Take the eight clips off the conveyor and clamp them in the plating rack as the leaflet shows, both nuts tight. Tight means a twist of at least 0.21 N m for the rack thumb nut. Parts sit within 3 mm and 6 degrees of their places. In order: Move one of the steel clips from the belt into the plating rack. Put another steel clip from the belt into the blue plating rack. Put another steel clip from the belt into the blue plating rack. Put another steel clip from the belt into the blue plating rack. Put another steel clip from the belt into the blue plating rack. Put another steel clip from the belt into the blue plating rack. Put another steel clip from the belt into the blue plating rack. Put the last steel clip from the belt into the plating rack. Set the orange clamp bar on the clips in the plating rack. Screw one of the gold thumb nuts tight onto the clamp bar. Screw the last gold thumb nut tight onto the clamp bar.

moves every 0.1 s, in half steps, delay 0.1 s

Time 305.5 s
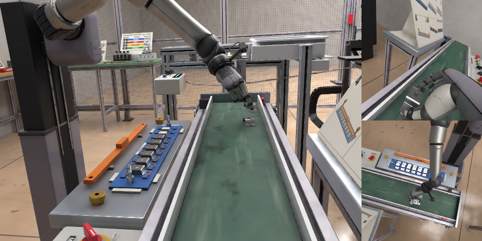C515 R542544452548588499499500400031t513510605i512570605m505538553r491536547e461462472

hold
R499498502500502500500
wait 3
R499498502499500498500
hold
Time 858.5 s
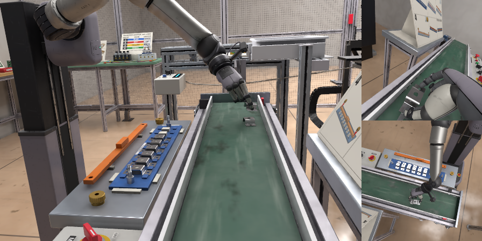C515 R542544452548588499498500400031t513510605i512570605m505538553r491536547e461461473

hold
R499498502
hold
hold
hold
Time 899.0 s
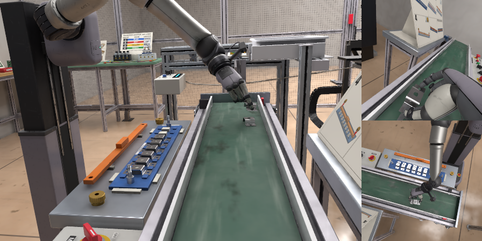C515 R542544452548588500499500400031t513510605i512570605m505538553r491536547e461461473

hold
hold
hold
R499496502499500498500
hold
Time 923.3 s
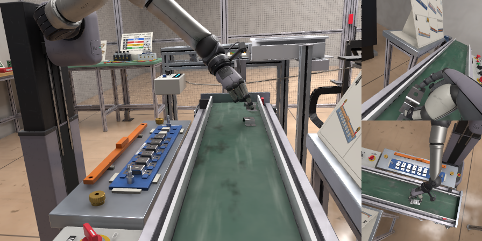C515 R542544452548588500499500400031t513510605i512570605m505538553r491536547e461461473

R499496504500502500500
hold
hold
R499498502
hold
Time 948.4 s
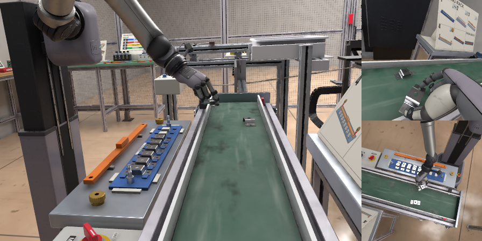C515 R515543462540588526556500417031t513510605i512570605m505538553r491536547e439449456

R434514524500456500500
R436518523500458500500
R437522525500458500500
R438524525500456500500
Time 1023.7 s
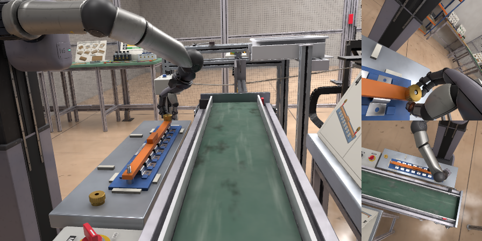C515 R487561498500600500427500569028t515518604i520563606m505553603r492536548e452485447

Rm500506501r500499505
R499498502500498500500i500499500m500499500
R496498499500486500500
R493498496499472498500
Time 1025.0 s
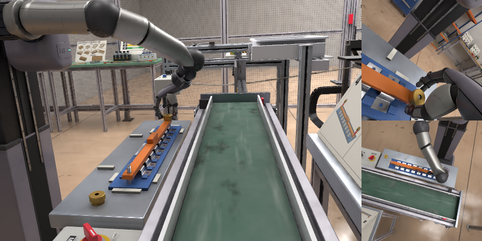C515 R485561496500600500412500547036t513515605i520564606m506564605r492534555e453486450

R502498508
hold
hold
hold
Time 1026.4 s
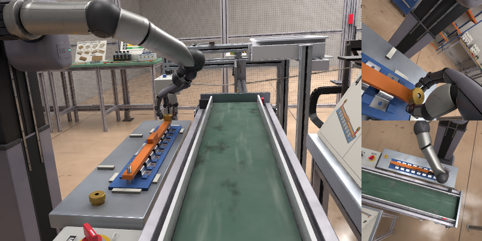C515 R486561497500600500412500547029t512519605i520560606m506560605r492534555e453486451

Rt500501499i500498499m500495500
Rt500502499i499497499m499500500
Rt501514496i499493498m499496498r500500499
Rt503525492i498488497m499491496r500500497
Rt504531488i498484495m500487494
Rt504529489
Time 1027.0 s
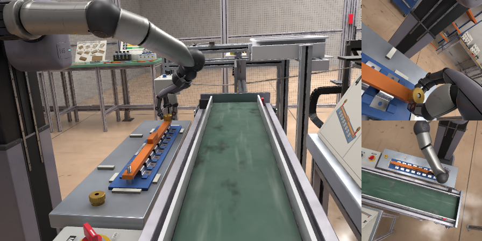C515 R486561497500600500412500547023t512521604i520557605m505557605r492534554e453486451

R497498503500512500500t504525491i498485496m500488496r500500498
R496498501498534501500t503520494i498488497m499491497r500500498
R498496501500554500500r500500498
R498498501500564500500t505523492r500500498
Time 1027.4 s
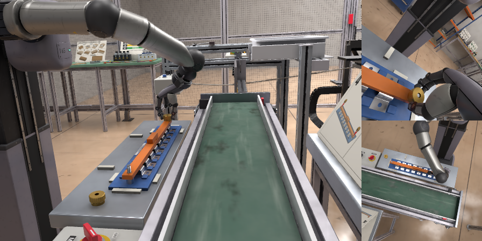C515 R486561497500600500416500554022t511522604i521556606m506557605r492534551e452486449

R499498502500572500500t507526491i497488496m499489496r500500498
R499498504500578500500t507528489i497487495m500487494r500500498
R499498504500568500500t509529489i497486495m500486494r500501498
R501496504502542499500
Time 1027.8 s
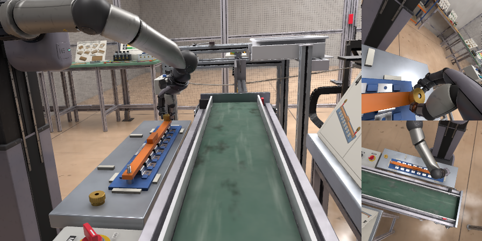C515 R485561497500600499446500584021t507523604i521555605m505557605r492534549e448483440

Rt514528489
hold
Rt516529488r499501499
hold
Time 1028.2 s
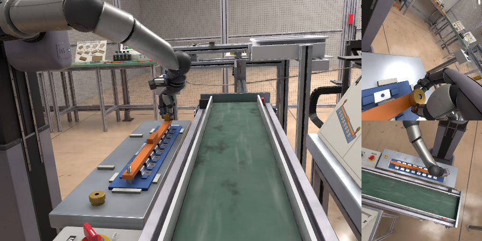C515 R485561497500600500462500593020t504523604i521554605m506557605r492535548e446482436

Rt509515496i498494498m499492497
Rt499500500i500499500m500499500r501499501
Rt500498500i500501500m500501500r501499501
Rt500498500i500503500m500503500
Rt501497500i500504500m500504500
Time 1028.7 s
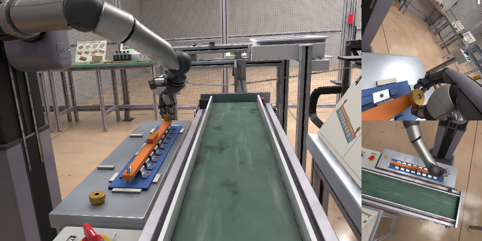C515 R485561497500600500463500593024t504520604i522555605m506558605r492535548e446482436

Rt503492500i500508500m500508500r500500502
Rt505489500i499512500m500510500r500499504
R498500501498500501500t506492501m500506500r500499505
Rt505496501i499505500r500499505
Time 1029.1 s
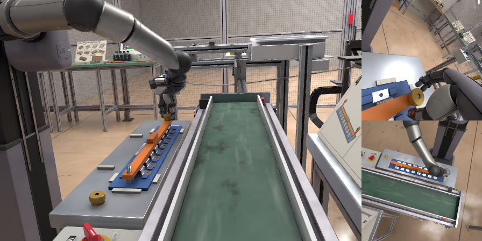C515 R486561497500600500463500593042t508512604i521565605m506567605r492534551e446482436

hold
Rt502500500i499500500r500500502
hold
R499494502t501500500r500500501
R499486502
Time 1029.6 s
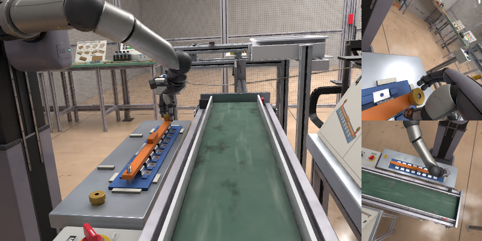C515 R486561497500600500463500593046t512510604i520568605m506568605r492534555e447482436

R499472502
R499454502
R499446502
R499448502
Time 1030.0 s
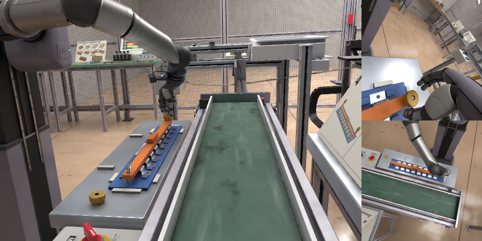C515 R486556497500600500463500593046t512510605i520568605m506568605r492534555e446479436

R499462502500476500500
R498478501500434500500
R499492502500396500500
R499498504500378500500
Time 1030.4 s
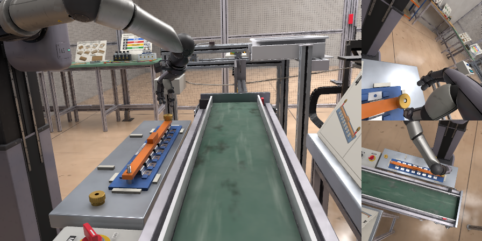C515 R485550496500600500442500581046t512510605i520568605m506568605r492534555e447477437

R499500504500372500500
R497498503500372500500
R497498503500372500500
R498498501498372501500
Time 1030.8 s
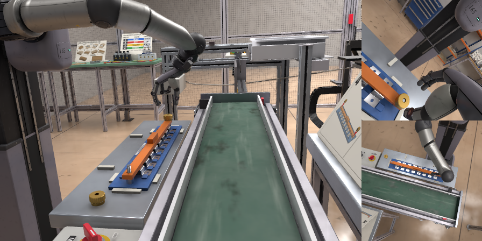C515 R486550497500600501401500516046t512510605i520568605m506568605r492534555e453480453

R499498502498372499500
R499498502498372499500
R498498501498372499500
R498498501498372501500
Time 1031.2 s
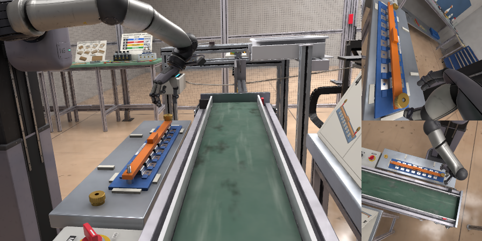C515 R486550497500600500420501440046t512510605i520568605m506568605r492534555e455478464

R498500501500372500500
R498500501500372500500
R498498501500372500500
R498498501500372500500
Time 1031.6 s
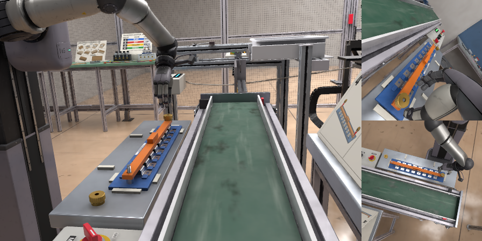C515 R486550497500600501488501401046t512510605i520568605m506568605r492534555e455471465

R499498502500396500500
R497498503500440500500
R499498502
R499498502500496500500
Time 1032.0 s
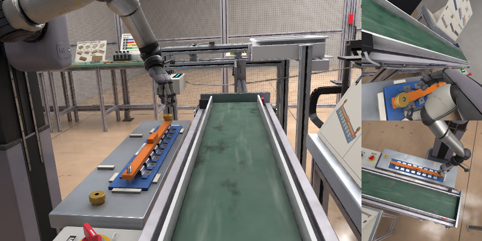C515 R485550497500600501543500410046t512510605i520568605m506568605r492534555e453464460

hold
R498498501
R497500488500496500500
R492500471500490500500
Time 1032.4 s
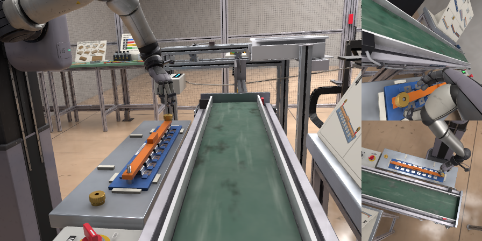C515 R485549497500600501544501410046t512510605i520568605m506568605r492534555e452464460

R486498444500480500500
R479498419500468500500
R473498399500460500500
R469498392500458500500
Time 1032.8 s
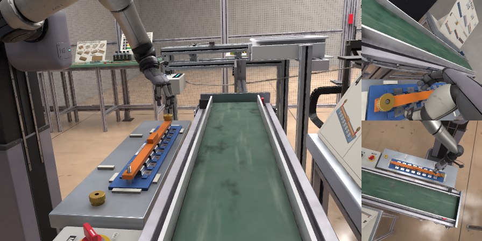C515 R483550486500600500556500417046t512510605i520568605m506568605r492534555e449460452

R469500390500456500500
R469500392500456500500
R469500392500456500500
R469498392500456500500
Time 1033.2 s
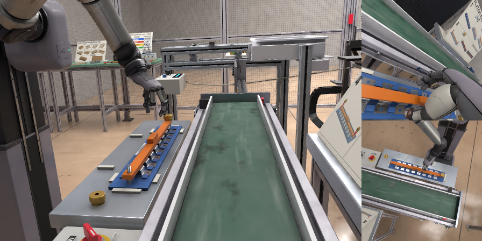C515 R478550466500600501577500436046t512510605i520568605m506568605r492534555e437455432

R469498390500456500500
R469498390498456501500
R469498392498456501500
R470500394500456500500
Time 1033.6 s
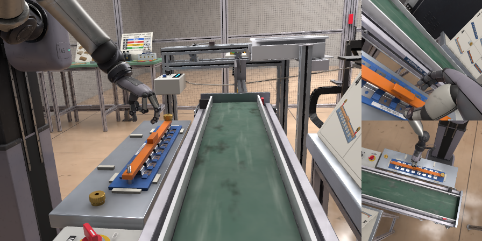C515 R472549445500600501592500460046t512510605i520568605m506568605r492534555e416454415

R472500394500454500500
R471500392500454500500
R471500390498456501500
R471500390498456501500
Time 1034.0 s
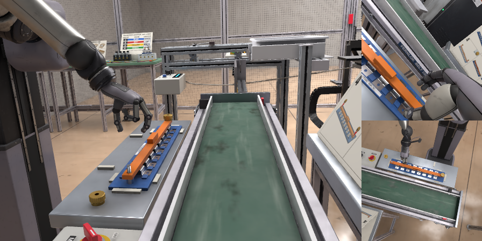C515 R467550426500600501599500488046t512510605i520568605m506568605r492534555e397452409

R471500390500456500500
R471498390500456500500
R471498390501456502500e505510495
R471498390501456502500e512520490
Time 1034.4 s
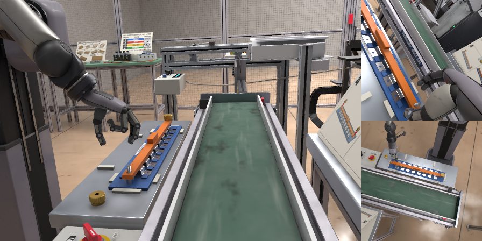C515 R462550405500600500599500516046t512510605i520568605m506568605r492534555e393449410

R472508396498456501500
R475526405500456500500
R479544427500462500500
R485554454501472502500
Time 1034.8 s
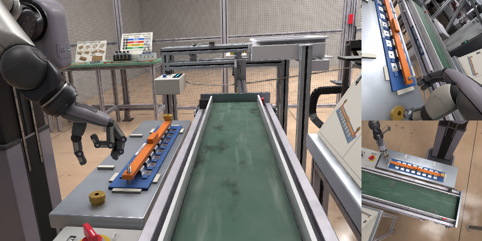C515 R457552386500600500591500542046t512510605i520568605m506568605r492534555e395456407

R492544479498484501500
R496524495
hold
R501500502
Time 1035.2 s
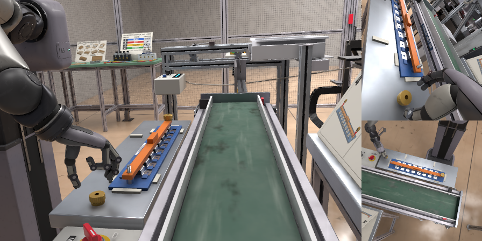C515 R456560382499600500586501551046t512510605i520568605m506568605r492534555e397466404

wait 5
R501498504
hold
hold
hold
R499508504t501503500i500498500m500499500
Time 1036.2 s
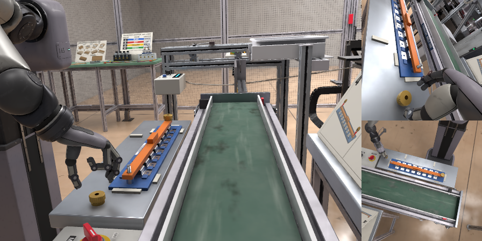C515 R456560382499600500586501551046t512510605i520568605m506568605r492534555e397466404

R499522504t501513498i500494499m499494499r500500499
R499536504t501504500i500498500m500498500r499500500
R499542502t501514498i500493500m500492499r500500498
R499536502t500495501i500502501m500501501r500500501
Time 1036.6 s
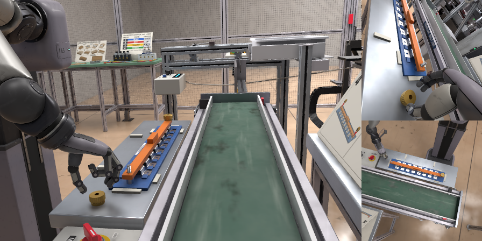C515 R456564382499600500586501551035t513517604i520565605m505565605r492534555e397469404

R499524502
R499512502r500500501
hold
hold
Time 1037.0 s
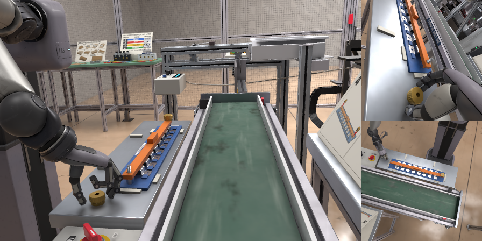C515 R456569383499600500586501551039t513514605i520566606m505565605r492534556e398473403

hold
Rt500506500i500495500m500495500
Rt500507500i500494500
Rt500507500i500494500m500494500
Rt500506500i500494500m500494500
Rt500505500i500493500m500494500
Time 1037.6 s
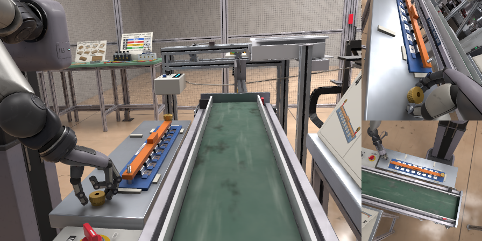C515 R456569382499600500586501551029t513519605i520561606m505561606r492534555e398473403

Rt499500500i500498500m500497500
R501498502500498500500t500507498i500497499m500497499
Rt501514496i499494498m500495498r500500498
R501496502t502520494i499492497m500493496
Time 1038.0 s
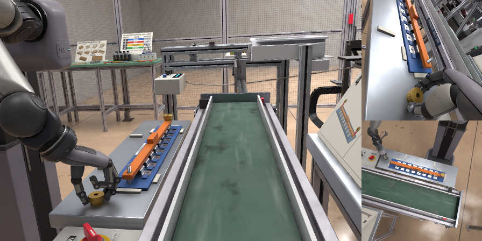C515 R456569383499600500586501551026t513520605i520558606m505558606r492534555e398473403

R499482502500496500500t502518495r500500497
R499466502500490500500t501518495i499490498m500491497
R501454502500478500500i499490498r500500498
R501452504500468500500r500500498
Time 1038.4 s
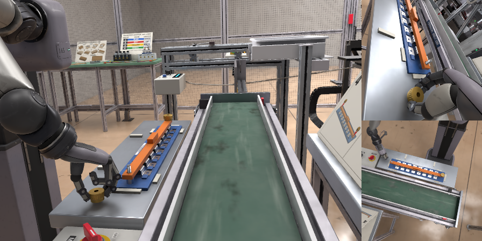C515 R456566382499600500584500554023t513522604i520558605m505557605r492534553e398472403

R501452504500460500500
R504452507500458500500t502518495r500500498
R510456514500456500500
R516462520500456500500t503518495r500500498
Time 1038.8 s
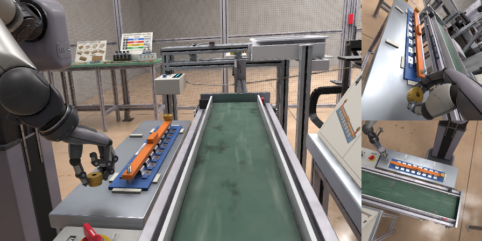C515 R456558383500600500570500571023t512522604i521558606m506557605r492534551e400469404

R523474529500456500500
R528482533500456500500
R529492537500456500500i498490497r500501499
R529496537500456500500
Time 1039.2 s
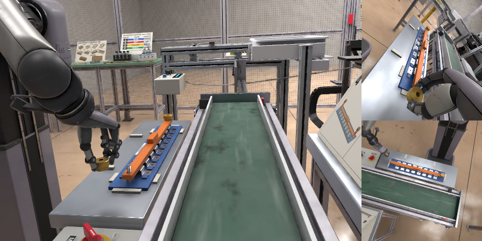C515 R460553387500600500548500588023t513522605i521558606m506557605r492534549e406468406

R531498537500456500500
R531498537500456500500
R531498537500458500500r500501499
R529500535500460500500
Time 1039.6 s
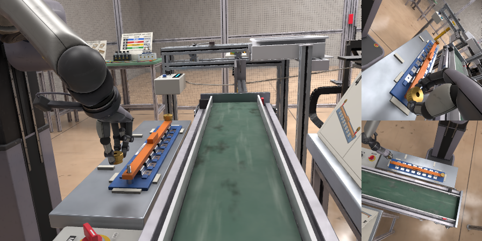C515 R466553393500600500522500598023t514522605i520557605m506557605r492535548e416470409

R520508527500468500500
R512514519500476500500
R505512511
hold
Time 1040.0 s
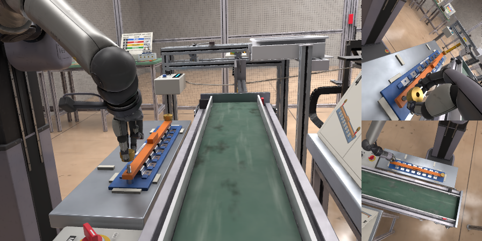C515 R470554398500600500501500600023t514522605i520557605m506557605r492536547e423473413

hold
R499498502499500498500
hold
hold
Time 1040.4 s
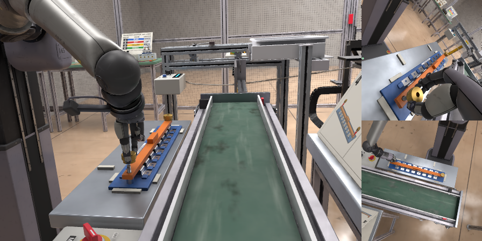C515 R471555399500600500498500600023t514522605i520557605m506557605r492536547e424474413

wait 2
R498500501
R498504501
R496508501
R496510501
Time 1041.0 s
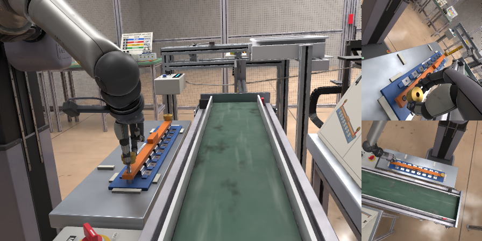C515 R470556398500600500498500600023t514522605i520557605m506557605r492536547e424474413

R498512501
R499512502
R499512502
R499510502
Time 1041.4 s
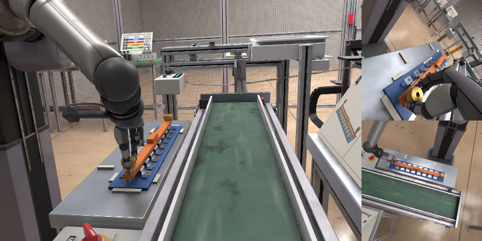C515 R470558398500600500498500600023t514522605i520558605m506557605r492536547e424476413

hold
hold
hold
R500500500500544500500
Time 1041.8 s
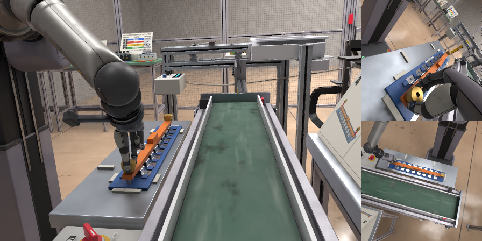C515 R470560398500600500498500600023t514522605i520558605m506556605r492536547e425477413

R500500500500590500500e442458471
R498498499500620500500
R498498501500628500500
R498500501502628499500
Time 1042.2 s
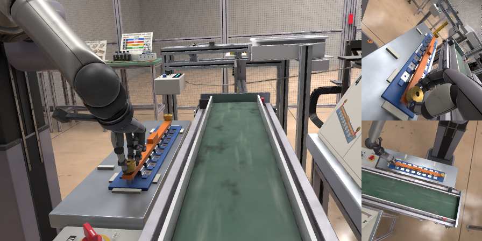C515 R470560398500600499541501591022t514522605i521558605m505556605r492536547e416471409

R499498502502628499500
R499498502500628500500
R499500502500628500500
R499500502500628500500
